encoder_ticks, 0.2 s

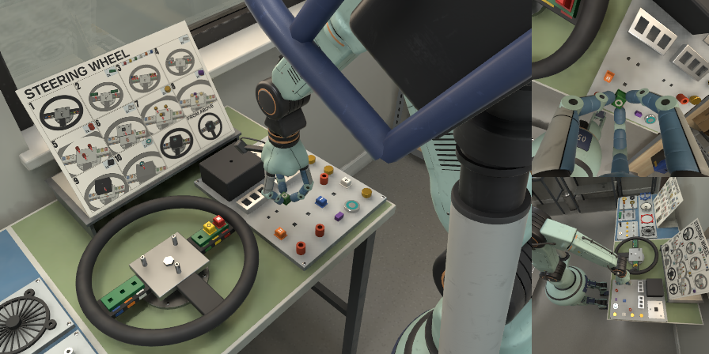R joints 8 13 119 2 39 86, 390 -57 103, 0 0 -100, -8 -100 0, 19, tips 0 -17 145, 16 8 145, -16 8 145. Torso joints 255. Base. Camera -84 494 823, 51 -53 -68, -75 -66 -5
2138,2197,3399,2067,2494,3023,19,0,-17,145,16,8,145,-16,8,145,255,0,0,2048

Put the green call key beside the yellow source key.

2099,2206,3360,2091,2525,3050,4,0,-16,144,11,7,143,-12,7,143,255,0,0,2048
